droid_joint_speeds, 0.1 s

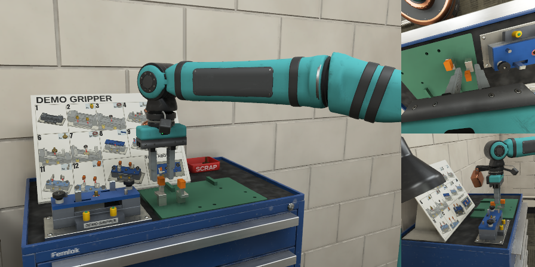R joints -22 -6 97 0 89 33, 561 199 79, 0 0 -100, 19 98 0, 30. Camera -133 594 323, 79 -58 -18, -59 -81 1

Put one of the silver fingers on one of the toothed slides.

[0.00, -0.01, 0.15, 0.00, -0.14, 0.00, 0.73]
